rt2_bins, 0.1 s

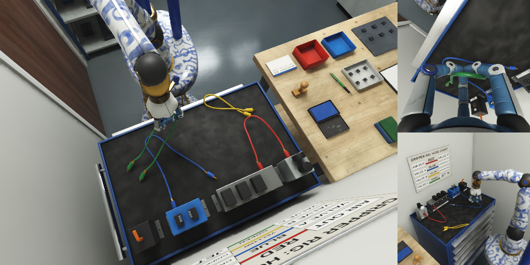R 452 -68 110, 8 -3 -100, 97 21 7, 0, tips 0 -7 133, 5 4 134, -6 3 133. Base. Camera 767 -82 786, -33 13 -94, 40 92 -1

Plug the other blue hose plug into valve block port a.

0 125 131 114 129 131 128 255 128 128 128 128 128 128 128 128 128 128 128 128
